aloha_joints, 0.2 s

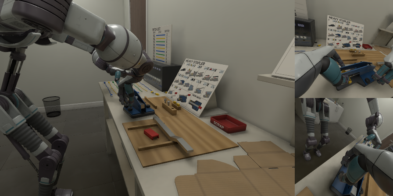R joints 117 57 -116 107 126 -57 -89, 561 -209 72, 2 3 -100, -48 88 1, 34, tips 21 31 153, 34 85 154, 9 86 154. L joints 84 54 -92 134 7 -53 128, 560 -3 103, 11 -69 -71, -99 -16 0, 17, tips 21 -32 153, 23 -84 155, 9 -55 93. Torso joints 469. Camera 534 -1143 385, 14 95 -30, 99 -14 0
[1.459, 0.937, -1.612, 2.341, 0.127, -0.929, 2.238, 0.15, 0.021, -0.032, 0.153, 0.023, -0.084, 0.155, 0.009, -0.055, 0.093, 2.041, 1.000, -2.032, 1.873, 2.197, -0.993, -1.557, 0.29, 0.021, 0.031, 0.153, 0.034, 0.085, 0.154, 0.009, 0.086, 0.154, 0.469]

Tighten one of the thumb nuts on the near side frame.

[1.459, 0.937, -1.612, 2.342, 0.126, -0.930, 2.238, 0.15, 0.021, -0.031, 0.153, 0.023, -0.084, 0.154, 0.009, -0.055, 0.093, 2.041, 1.000, -2.033, 1.873, 2.197, -0.994, -1.555, 0.29, 0.021, 0.030, 0.153, 0.034, 0.086, 0.155, 0.009, 0.086, 0.154, 0.469]
